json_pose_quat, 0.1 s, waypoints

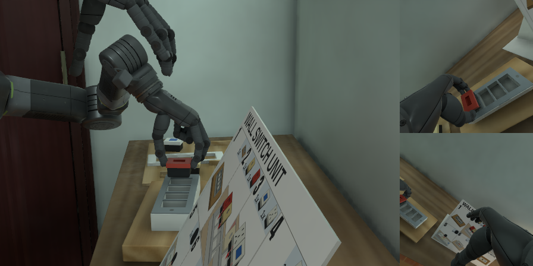R 435 -164 333, 0 0 -100, 100 0 0, 96, tips 15 -12 123, 21 106 124, 4 106 125, -13 107 122, -28 104 102. L 506 120 109, -2 -2 -100, -99 12 2, 42, tips 15 -18 124, 24 -75 126, 6 -75 125, -10 -42 56, -22 -41 51. Base. Camera 508 -849 422, 4 97 -26, 100 -5 -3
{"right": {"position": [0.435, -0.164, 0.333], "rotation": [0.001, -0.707, -0.707, 0.001], "gripper": 0.096, "thumb": [0.015, -0.012, 0.123], "index": [0.021, 0.106, 0.124], "middle": [0.004, 0.106, 0.125], "ring": [-0.013, 0.107, 0.122], "little": [-0.028, 0.104, 0.102]}, "left": {"position": [0.506, 0.120, 0.109], "rotation": [0.015, 0.662, -0.749, 0.002], "gripper": 0.042, "thumb": [0.015, -0.018, 0.124], "index": [0.024, -0.075, 0.126], "middle": [0.006, -0.075, 0.125], "ring": [-0.010, -0.042, 0.056], "little": [-0.022, -0.041, 0.051]}, "base": [0.000, 0.000, 0.000]}

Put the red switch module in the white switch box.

{"right": {"rotation": [0.000, -0.707, -0.707, 0.001]}, "left": {"position": [0.506, 0.120, 0.097], "rotation": [0.011, 0.658, -0.753, 0.002], "gripper": 0.028, "thumb": [0.016, -0.032, 0.122], "index": [0.023, -0.068, 0.125], "middle": [0.006, -0.069, 0.123], "little": [-0.021, -0.040, 0.052]}}
